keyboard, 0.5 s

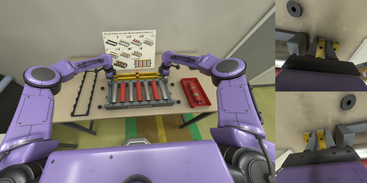R 208 597 522, 0 100 1, 7 0 -100, 29. L -208 598 492, 0 100 0, -7 0 100, 29. Base. Head -4 57. Camera 611, 0 84 54, 100 0 0

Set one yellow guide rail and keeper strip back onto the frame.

R> x29 L> x29
